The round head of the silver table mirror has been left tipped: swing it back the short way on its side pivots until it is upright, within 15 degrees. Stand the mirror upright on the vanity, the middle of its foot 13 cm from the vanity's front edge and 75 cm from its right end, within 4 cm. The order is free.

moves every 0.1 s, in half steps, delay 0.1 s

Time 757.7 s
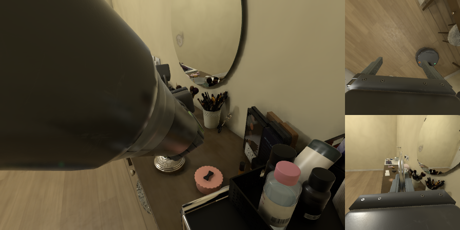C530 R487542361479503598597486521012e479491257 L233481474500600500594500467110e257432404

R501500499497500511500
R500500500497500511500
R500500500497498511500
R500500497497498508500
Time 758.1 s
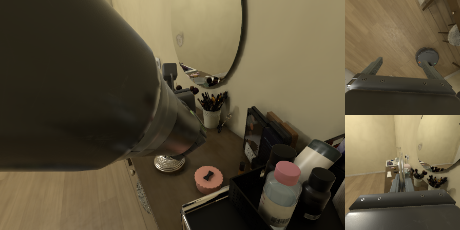C530 R488542361479503598598495521012e479491258 L233481473500600500594500467110e257432404

R499500499499500507500
R499500499
hold
hold
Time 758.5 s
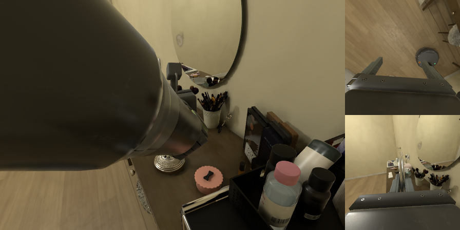C530 R488542361479503598598500521012e479491258 L233481473500600500594500467110e257432404

R497500497500498500540
R497500497500498500540
R497500497500500500540
R497500497500500500540
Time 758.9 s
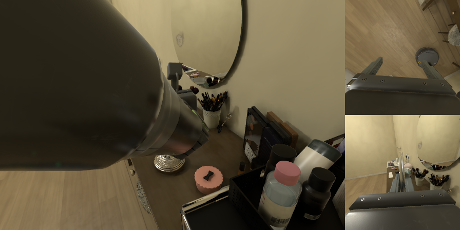C530 R488542361478503598598501522013e479491258 L233481474500600500594500467110e257432404

R499498499500500500540
hold
R497498497
hold
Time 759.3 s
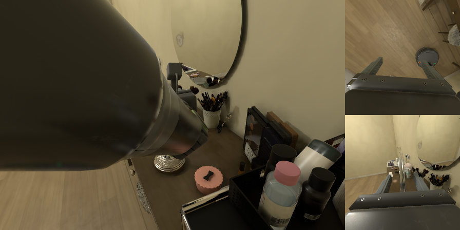C530 R488542362478504598598501522060e479491258 L233481473500600500594500467110e257432404

R500498492
R503498480
R503498472
R503496466501498501500
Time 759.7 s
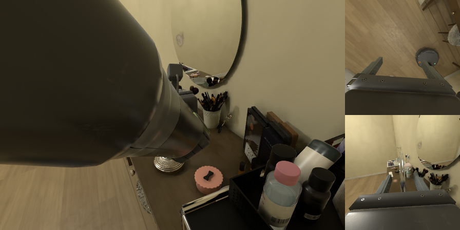C530 R489542359478504598598501522060e479490258 L233481474500600500594500467110e257432404

R504494465504498501500
R503494463
R500490460504498501500
R497486458507496501500
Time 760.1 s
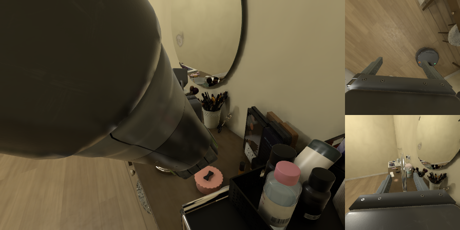C530 R490541351477502597597501523060e479485257 L233481473500600500594500467110e257432404

R494484458508496503500
R493482459511496503500
R489480460511496503500
R487478462513494504500
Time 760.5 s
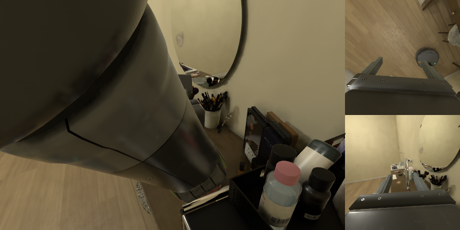C530 R489538342475494597597501526060e479481257 L233481473500600500594500467110e257432404

R484476465516492504500
R482474465516492504500
R479472467516492504500
R477472472517492506500
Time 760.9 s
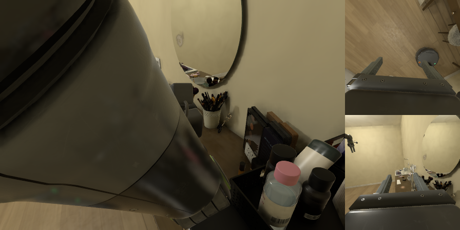C530 R485533335470483594595501531060e477480255 L233481473500600500594500467110e257432404

R479472476517494506500
R479474479516494504500
R482476482514492503500
R483476483514494503500
